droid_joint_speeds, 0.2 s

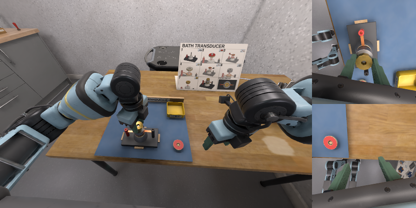R joints 123 52 -86 133 -87 93 -113, 381 -195 121, 0 0 -100, 26 -97 0, 67. L joints 99 24 -60 114 78 -115 152, 440 89 117, -1 -2 -100, 94 -34 0, 37. Torso joints 325. Base. Camera 220 5 476, 69 4 -72, 6 -100 0

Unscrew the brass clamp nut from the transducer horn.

[0.00, 0.00, 0.00, 0.00, 0.00, 0.00, 0.00, 0.39, -0.01, 0.00, -0.01, 0.00, -0.01, 0.01, -0.01, 0.52, 0.000, 0.000, 0.000, 0.00]
